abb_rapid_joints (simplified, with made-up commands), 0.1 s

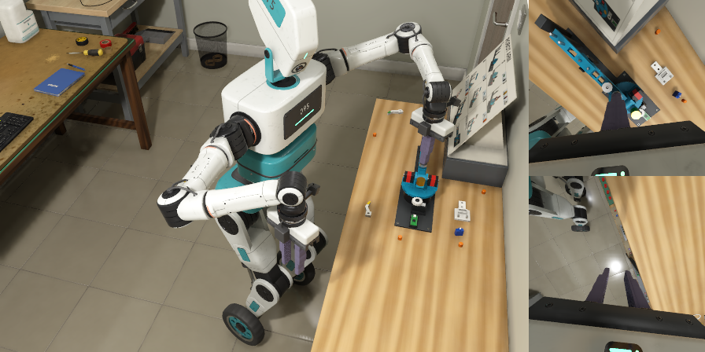R joints 109 75 -86 101 -80 110 -52, 400 -420 1064, 0 0 -100, 98 -17 0, 35. L joints 114 46 -110 101 -75 85 126, 466 233 986, 0 0 -100, 97 -25 1, 0. Torso joints 356. Base. Camera 882 -1102 2110, -47 58 -67, 79 61 -4
T_ROB_R: MoveAbsJ [109.2,75.0,-86.5,101.4,-80.4,110.3,-51.7], v10, fine, tool0;
T_ROB_R: g_MoveTo 35.2;
T_ROB_L: MoveAbsJ [113.8,46.5,-109.9,100.8,-74.6,84.7,126.1], v10, fine, tool0;
T_ROB_L: g_MoveTo 0.0;
Set_torso [356.2];
Set_base [0.0,0.0,0.0];

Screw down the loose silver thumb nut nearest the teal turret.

T_ROB_L: MoveAbsJ [114.7,46.2,-111.2,100.9,-74.2,84.0,152.6], v60, fine, tool0;
T_ROB_L: g_MoveTo 0.2;
Set_base [-0.1,0.0,0.0];
